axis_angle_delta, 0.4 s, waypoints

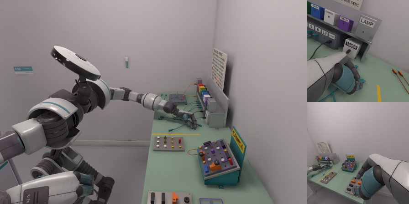R 397 -534 407, -6 70 -71, 97 21 13, 13, tips 22 34 153, 23 81 155, 8 54 93. L 762 440 16, 44 -65 -62, -81 -59 4, 0, tips 23 -44 153, 24 -72 154, 9 -54 90. Base. Camera 653 -847 786, -15 91 -40, 99 14 -4

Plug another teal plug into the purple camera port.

right position: 0.0 0.0 0.0; gripper: 1.3; thumb: 0.0 0.0 0.0; index: 0.0 0.0 0.0; middle: 0.0 0.0 0.0
left position: -0.1 0.2 0.4; rotation: 0.98 0.19 0.00 0.1; thumb: -0.1 -1.4 -0.5; index: 0.2 1.3 -0.4; middle: 0.0 0.1 -0.5
base: 0.0 0.0 0.0
